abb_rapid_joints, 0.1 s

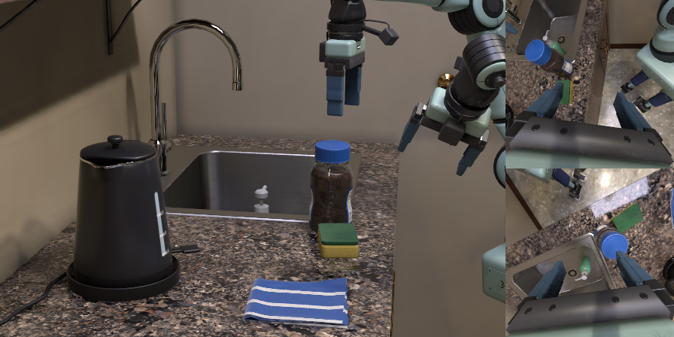R joints 54 -5 49 78 -15 95 49, 293 -322 403, -1 0 -100, 85 52 0, 94. L joints -53 16 -23 91 24 69 61, 289 -95 355, -16 -60 -78, -67 65 -36, 94. Torso joints 286. Camera 1319 860 716, -55 -79 -27, -82 57 0
T_ROB_R: MoveAbsJ [54.0,-5.0,48.7,78.2,-15.4,94.8,49.2], vmax, fine, tool0;
T_ROB_R: g_MoveTo 94.0;
T_ROB_L: MoveAbsJ [-52.9,16.2,-22.9,91.2,23.7,69.1,61.1], vmax, fine, tool0;
T_ROB_L: g_MoveTo 94.0;
Set_torso [285.6];

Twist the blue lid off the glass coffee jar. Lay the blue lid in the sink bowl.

T_ROB_R: MoveAbsJ [53.4,-2.4,51.9,78.1,-17.7,93.8,73.3], vmax, fine, tool0;
T_ROB_L: MoveAbsJ [-49.6,14.5,-21.3,103.8,40.6,53.9,59.9], vmax, fine, tool0;
